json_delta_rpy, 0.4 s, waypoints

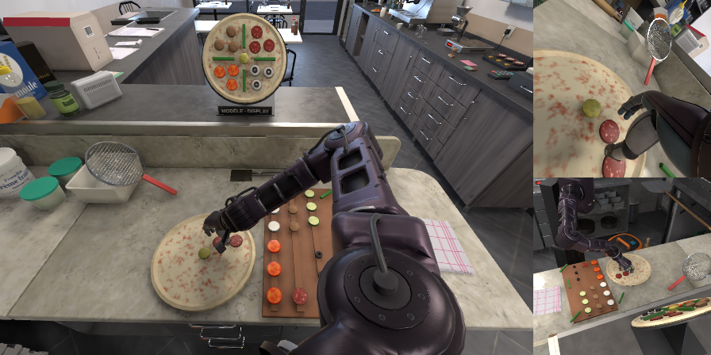R 443 -233 42, 0 0 -100, 99 12 0, 51, tips 12 8 104, 20 71 105, 5 71 105, -8 34 53, -19 34 48. Base. Head -48 44. Camera 106 -64 629, 47 -53 -70, -75 -67 0

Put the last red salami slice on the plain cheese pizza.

{"arm": {"position": {"x": -75.7, "y": -9.2, "z": 30.6}, "rotation": {"roll": 0.0, "pitch": 0.0, "yaw": 16.1}, "thumb": {"thumb_x": 0.1, "thumb_y": 0.0, "thumb_z": 0.0}, "index": {"index_x": 0.0, "index_y": 0.5, "index_z": 0.0}, "ring": {"ring_x": 0.0, "ring_y": 0.0, "ring_z": 1.2}, "little": {"little_x": 0.1, "little_y": 0.0, "little_z": 0.5}}}
